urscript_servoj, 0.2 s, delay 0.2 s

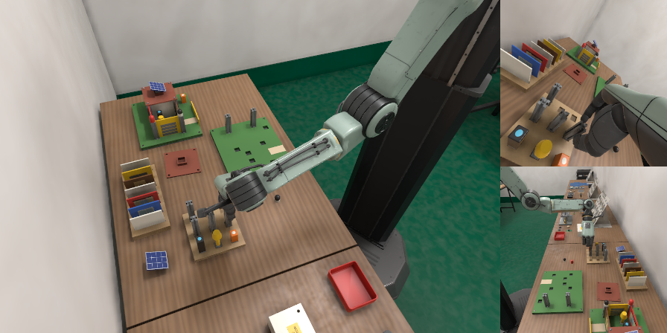R joints 18 24 61 -35 -96 106, 539 -276 893, 1 1 -100, -57 -82 -1, 15, tips 19 32 148, 20 80 150, 8 52 89, -13 48 80. Torso joints 828. Base. Camera 914 95 1675, -52 -41 -75, -63 78 1
servoj([0.3141, 0.4223, 1.0717, -0.6076, -1.6824, 1.8585])
rq_move(223)
set_thumb([0.019, 0.032, 0.148])
set_index([0.020, 0.080, 0.150])
set_middle([0.008, 0.052, 0.089])
set_ring([-0.013, 0.048, 0.080])
set_torso([0.828])
set_base([0.000, 0.000, 0.0000])

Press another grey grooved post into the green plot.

servoj([0.3138, 0.4217, 1.0726, -0.6073, -1.6806, 1.8592])
rq_move(237)
set_thumb([0.019, 0.036, 0.148])
set_index([0.020, 0.075, 0.150])
set_middle([0.008, 0.052, 0.090])
set_ring([-0.013, 0.049, 0.079])
set_base([0.000, 0.000, -0.0005])
